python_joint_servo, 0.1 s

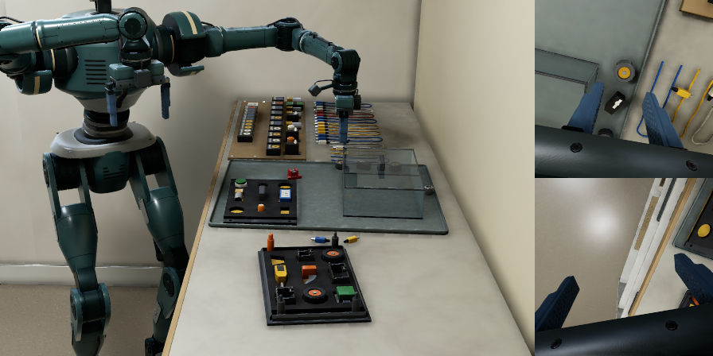R joints 111 22 -92 87 -71 97 -114, 465 -64 269, 0 0 -100, 0 100 0, 110. L joints 80 91 -84 93 90 -86 61, 368 548 101, 1 0 -100, -85 52 -1, 45. Torso joints 355. Base. Camera 2046 -583 772, -82 44 -37, 47 88 0
right.servo_j([1.933, 0.386, -1.603, 1.518, -1.240, 1.691, -1.995])
right.gripper.move(0.110)
left.servo_j([1.402, 1.583, -1.470, 1.621, 1.567, -1.494, 1.058])
left.gripper.move(0.045)
torso.move(0.355)
base.move(0.000, 0.000, 0.000)

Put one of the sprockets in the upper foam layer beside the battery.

left.servo_j([1.336, 1.566, -1.513, 1.601, 1.570, -1.391, 1.064])
